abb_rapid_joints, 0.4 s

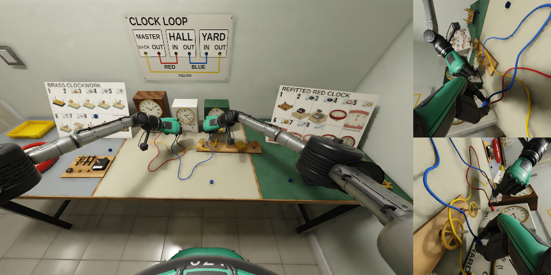R joints 67 15 -78 48 95 -33 -84, 666 -19 876, 55 -2 -84, 3 100 0, 2, tips 16 35 124, 16 59 125, 7 44 64, -10 43 57, -21 42 52. L joints 68 43 -84 73 110 -31 -95, 627 156 900, 60 -1 -80, 2 100 0, 2, tips 15 -35 124, 16 -59 125, 7 -45 64, -10 -43 57, -21 -41 52. Torso joints 330. Base. Head 0 42. Camera 104 0 1389, 71 0 -71, 0 -100 0
T_ROB_R: MoveAbsJ [67.0,15.1,-78.2,48.0,94.9,-33.5,-83.5], vmax, fine, tool0;
T_ROB_R: g_MoveTo 1.5;
T_ROB_R: Set_thumb [15.8,35.0,123.9];
T_ROB_R: Set_index [16.4,58.8,124.9];
T_ROB_R: Set_middle [6.7,44.3,63.6];
T_ROB_R: Set_ring [-10.2,43.1,57.2];
T_ROB_R: Set_little [-21.5,41.5,51.8];
T_ROB_L: MoveAbsJ [68.4,42.9,-84.0,72.7,109.8,-30.7,-95.5], vmax, fine, tool0;
T_ROB_L: g_MoveTo 1.9;
T_ROB_L: Set_thumb [15.4,-35.0,124.0];
T_ROB_L: Set_index [15.7,-58.9,125.3];
T_ROB_L: Set_middle [6.8,-44.8,63.8];
T_ROB_L: Set_ring [-9.8,-42.6,57.0];
T_ROB_L: Set_little [-21.4,-41.1,51.8];
Set_torso [329.5];
Set_base [0.0,0.0,0.0];
Set_head [0.0,42.2];

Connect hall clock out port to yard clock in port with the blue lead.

T_ROB_R: MoveAbsJ [67.0,13.2,-77.0,44.4,96.0,-34.1,-86.4], vmax, fine, tool0;
T_ROB_R: g_MoveTo 2.4;
T_ROB_R: Set_thumb [15.3,34.0,123.8];
T_ROB_R: Set_index [16.4,60.1,124.7];
T_ROB_R: Set_middle [6.6,44.4,63.8];
T_ROB_R: Set_ring [-10.4,42.9,56.2];
T_ROB_R: Set_little [-21.1,41.4,51.5];
T_ROB_L: MoveAbsJ [68.4,42.8,-83.9,72.4,109.9,-30.8,-95.6], vmax, fine, tool0;
T_ROB_L: g_MoveTo 0.0;
T_ROB_L: Set_thumb [16.4,-41.6,122.1];
T_ROB_L: Set_index [16.3,-52.6,123.3];
T_ROB_L: Set_middle [6.7,-44.9,63.5];
T_ROB_L: Set_ring [-9.9,-42.7,56.9];
T_ROB_L: Set_little [-21.4,-41.8,51.2];
Set_base [0.0,-0.2,0.0];
